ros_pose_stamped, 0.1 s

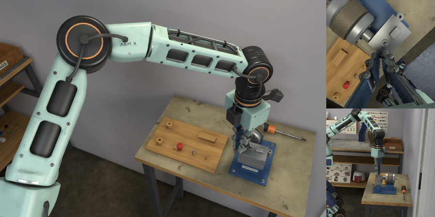R 410 -412 116, 0 -2 -100, -77 -64 1, 7. Base. Camera -95 -310 773, 69 15 -71, 14 -99 -8
pose: {position: {x: 0.4097, y: -0.4116, z: 0.1159}, orientation: {x: 0.904, y: -0.427, z: 0.004, w: 0.008}}
gripper: {position: 0.0073}
base: {forward: 0.0000, left: 0.0000, turn_left: 0.000}

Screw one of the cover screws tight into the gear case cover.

pose: {position: {x: 0.4087, y: -0.4112, z: 0.1151}, orientation: {x: 0.775, y: -0.632, z: 0.004, w: 0.009}}
gripper: {position: 0.0000}
base: {forward: 0.0000, left: 0.0002, turn_left: 0.000}
